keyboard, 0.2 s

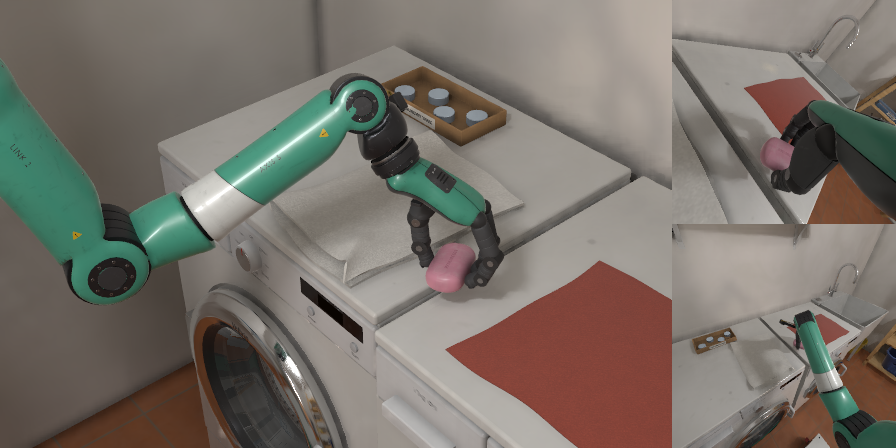R 122 896 1098, 0 100 0, 89 0 -45, 50, tips 22 23 153, 30 93 154, 6 94 154. Camera 962, -2 60 80, 100 4 0

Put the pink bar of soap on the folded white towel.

> a8 r7 w26 e2 x15
